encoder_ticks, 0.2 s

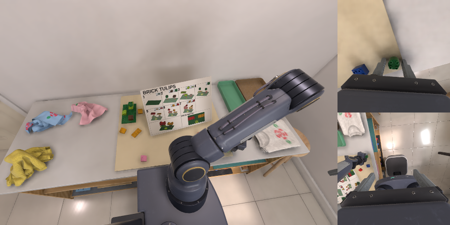R joints -32 28 22 77 -22 94 55, 376 32 485, 0 0 -100, 0 -100 0, 110. L joints 3 55 -30 114 35 9 10, 366 324 26, 0 0 -100, 90 -43 0, 45. Torso joints 589. Base. Head 82 55. Camera -17 73 832, 8 57 -82, 99 -14 0
1685,2368,2300,2920,1796,3113,2675,110,2082,2673,1705,3348,2447,2154,2162,45,589,0,0,2048,2981,2675

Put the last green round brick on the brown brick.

1685,2368,2300,2920,1796,3113,2675,110,2084,2674,1705,3347,2446,2154,2162,5,589,0,0,2048,2980,2674
